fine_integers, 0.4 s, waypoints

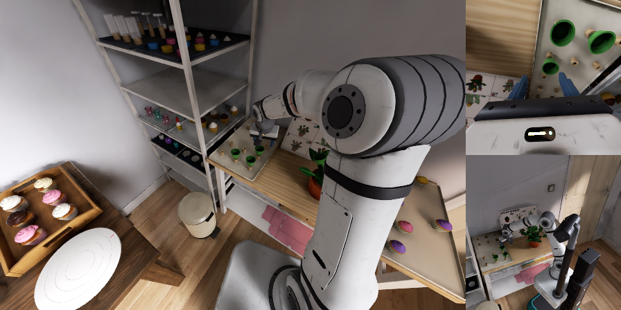R 547 225 147, 32 -4 -95, -3 100 -6, 64. Base. Camera -2 177 641, 64 23 -74, 34 -94 0
54704,22542,14710,-582,28166,-721,6364,0,0,0

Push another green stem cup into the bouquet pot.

56330,24170,10984,-167,27958,127,6364,2,-1,0
